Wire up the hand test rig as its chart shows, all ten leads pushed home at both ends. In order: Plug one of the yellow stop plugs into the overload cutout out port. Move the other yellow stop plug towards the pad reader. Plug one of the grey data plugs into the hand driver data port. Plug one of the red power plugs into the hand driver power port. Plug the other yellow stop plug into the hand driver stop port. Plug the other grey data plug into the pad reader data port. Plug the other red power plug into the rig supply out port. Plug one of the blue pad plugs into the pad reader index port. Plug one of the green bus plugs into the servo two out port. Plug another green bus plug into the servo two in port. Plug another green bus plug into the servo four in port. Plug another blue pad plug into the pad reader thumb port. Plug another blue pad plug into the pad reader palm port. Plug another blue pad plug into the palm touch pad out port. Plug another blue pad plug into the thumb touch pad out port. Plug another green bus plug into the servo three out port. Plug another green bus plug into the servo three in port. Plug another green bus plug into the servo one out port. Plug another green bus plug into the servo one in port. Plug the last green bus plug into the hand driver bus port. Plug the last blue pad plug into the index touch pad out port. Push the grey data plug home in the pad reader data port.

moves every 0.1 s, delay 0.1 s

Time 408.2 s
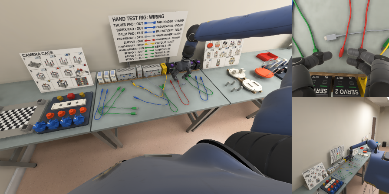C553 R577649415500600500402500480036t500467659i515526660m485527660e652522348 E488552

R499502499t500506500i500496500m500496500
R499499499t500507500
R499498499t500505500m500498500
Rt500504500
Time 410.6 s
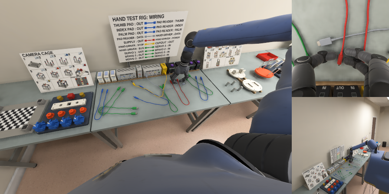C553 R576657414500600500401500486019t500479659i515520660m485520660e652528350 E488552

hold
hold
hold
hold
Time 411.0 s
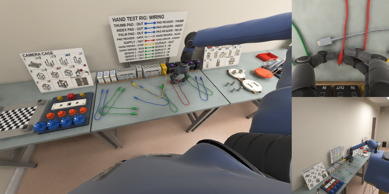C553 R576657414500600500401500486019t500478659i515520660m485520660e652528350 E488552

Rt500505500i500495500m500495500
hold
Rt500505500i500495500m500495500
Rt500504500i500495500m500495500
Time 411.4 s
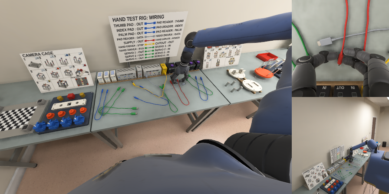C553 R576657414500600500401500486011t500483659i515516660m485516660e652528350 E488552

Rt500503500i500495500m500495500
Rt500498500i500495500m500500499
Rt500501499i500498499m500498499
R500500498t500504497i500497498m500496498
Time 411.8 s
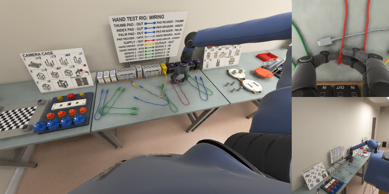C553 R576657414500600500401500486008t500483659i515512661m485514660e652528350 E488552

Rt500507496i500496497m500494498
R499499499t500507496i500495497
Rm500495498
Rt500506497
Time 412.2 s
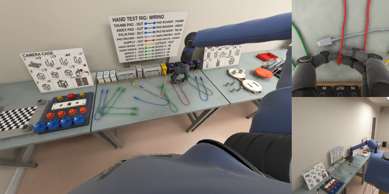C553 R576657414500600500401500486005t500485658i515512660m485513660e652528350 E488552

hold
R500499499
R500500499
hold
R499499499
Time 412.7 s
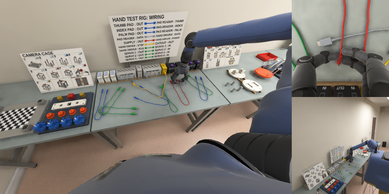C553 R576657414500600501401500486005t500485658i515512660m485513660e652528350 E488552

hold
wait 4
R500497499t500507497m500494498
R500494499t500508496i500494497m500493497
R499488499
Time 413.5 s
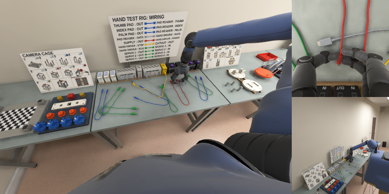C553 R576657414500600500401500486005t500485658i515512660m485513660e652528349 E488552

R499483499t500508496i500493497
R499478499
R498475498
R494477493499500501500
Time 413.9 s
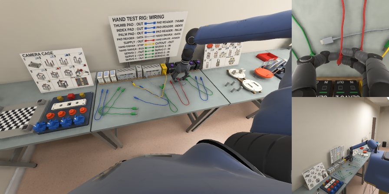C553 R576651414500600501401500486005t500485658i515512660m485513660e653526348 E488552

R490481488499499502500
R484485484500498502500
R480489481500498502500e500496498
R479492478499498502500
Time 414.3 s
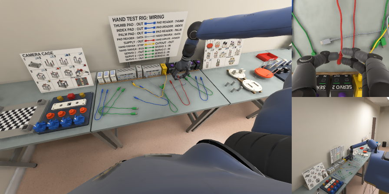C553 R572643409498600500401498485005t500485658i515512660m485513660e655523346 E488552

R479492477499498503500
R478492477499498503500
R477494478499498503500
R474495482499498503500e497499503
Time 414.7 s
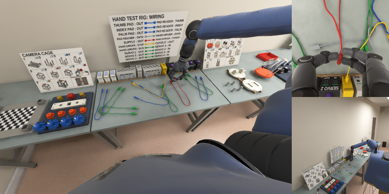C553 R563639400494600500402494482005t500485658i515512660m485513660e655522345 E488552

R472496486499498503500
R470497490500498503500
R469499492500498503500e489500510
R468499494499498504500
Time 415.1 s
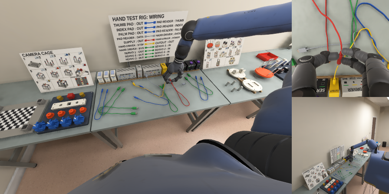C553 R551638394490600499403490479005t500485658i515512660m485513660e651521348 E488552

R467498494499498504500
R468498494500498503500
R470499495500498503500e486500512
R472501501500498503500
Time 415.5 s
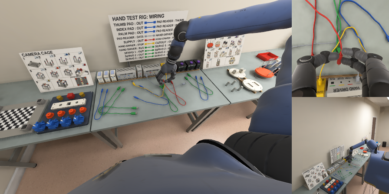C553 R537638391486599498404486476005t500485658i515512660m485513660e644520354 E488552

R475503507500498504500
R479506514500498504500
R483507521500498503500
R485508523500498503500e487507510
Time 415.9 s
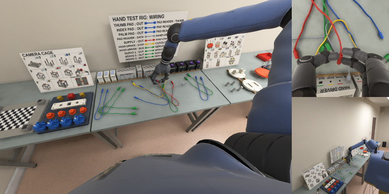C553 R526640395482598497406481473005t500485658i515512660m485513660e638521360 E488552

R485507524500498503500
R485507525500499503500
R485509525501499503500
R489510523501499502500e487508510
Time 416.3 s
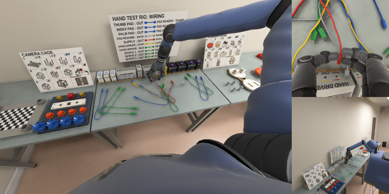C553 R519644406478597495407477471005t500485658i515512660m485513660e631523365 E488552

R493509521
R496505518
R497502514
R498498509
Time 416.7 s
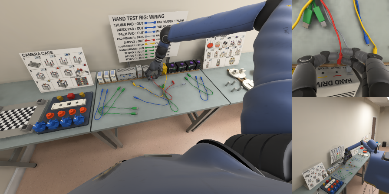C553 R516649416476597495408476470005t500485658i515512660m485513660e625526369 E488552

R498498505
hold
hold
hold
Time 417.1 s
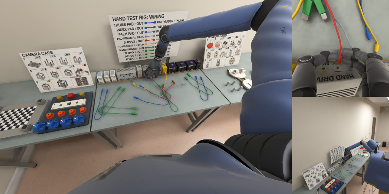C553 R515648419476597495408476470005t500485658i515512660m485513660e624527369 E488552

hold
hold
hold
hold
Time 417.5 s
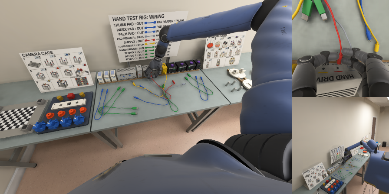C553 R515649419476597496408476470005t500485658i515512660m485513660e624527369 E488552

hold
R500498500
R500498501502500500500
R500498502
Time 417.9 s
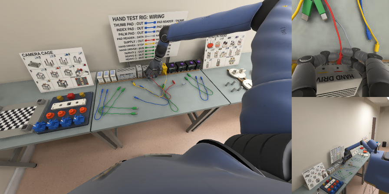C553 R515648419476597496408476470005t500485658i515512660m485513660e624527369 E488552

R500498501502501501500
R499498502502501501500
hold
R499498501
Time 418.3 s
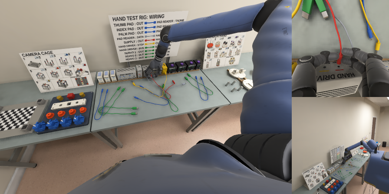C553 R515648420475597499408476470005t500485658i515512660m485513660e625527369 E488552

hold
R499499500
R499499500
R499498500
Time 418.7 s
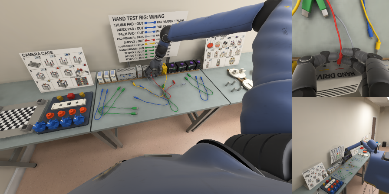C553 R516648421475597499408476470005t500485658i515512660m485513660e625527369 E488552

R499498501
hold
R499499501
R499499501
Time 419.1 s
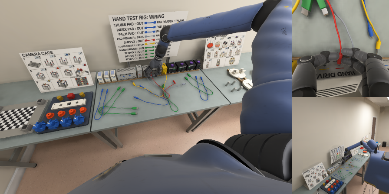C553 R515648421475597499408476470004t500486658i515511660m485513660e625527369 E488552

R499499501e497498501
R499499502
R499498502
R499499499
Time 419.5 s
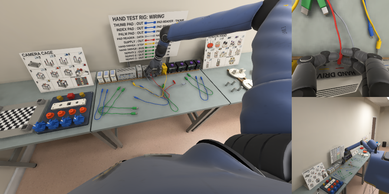C553 R515648422475597499408476469004t500486658i515511660m485513660e624526369 E488552

R500499499
R500498499
hold
hold
